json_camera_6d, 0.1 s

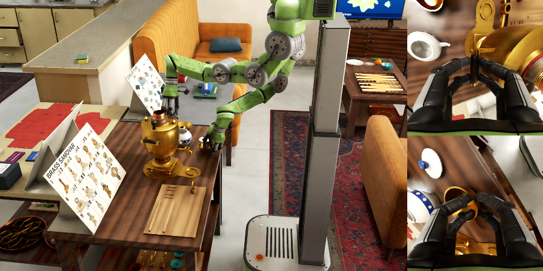R 34 66 2086, -26 66 71, 63 67 -39, 1, tips 18 -9 147, 18 8 147, -18 9 147, -18 -8 147. L -161 -93 1987, -6 98 18, -27 16 -95, 10, tips 18 12 146, 18 -14 146, -18 -14 145, -18 12 146. Base. Camera 1111, -2 -87 -49
{"right": {"position": [0.034, 0.066, 2.086], "rotation": [0.730, -0.346, 0.589, 0.632, 0.670, -0.390], "gripper": 0.001, "thumb": [0.018, -0.009, 0.147], "index": [0.018, 0.008, 0.147], "middle": [-0.018, 0.009, 0.147], "ring": [-0.018, -0.008, 0.147]}, "left": {"position": [-0.161, -0.093, 1.987], "rotation": [0.960, 0.110, -0.257, -0.272, 0.159, -0.949], "gripper": 0.010, "thumb": [0.018, 0.012, 0.146], "index": [0.018, -0.014, 0.146], "middle": [-0.018, -0.014, 0.145], "ring": [-0.018, 0.012, 0.146]}, "base": [0.000, 0.000, 0.000]}

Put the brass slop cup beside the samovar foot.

{"right": {"position": [0.033, 0.065, 2.086], "rotation": [0.730, -0.347, 0.589, 0.632, 0.670, -0.389], "gripper": 0.000, "thumb": [0.018, 0.004, 0.140], "index": [0.018, -0.011, 0.137], "middle": [-0.018, -0.012, 0.136], "ring": [-0.018, 0.012, 0.136]}, "left": {"position": [-0.161, -0.093, 1.987], "rotation": [0.960, 0.111, -0.258, -0.274, 0.161, -0.948], "gripper": 0.000, "thumb": [0.018, 0.013, 0.146], "index": [0.018, -0.014, 0.147], "middle": [-0.018, -0.014, 0.146], "ring": [-0.018, 0.012, 0.147]}, "base": [0.000, 0.000, 0.000]}
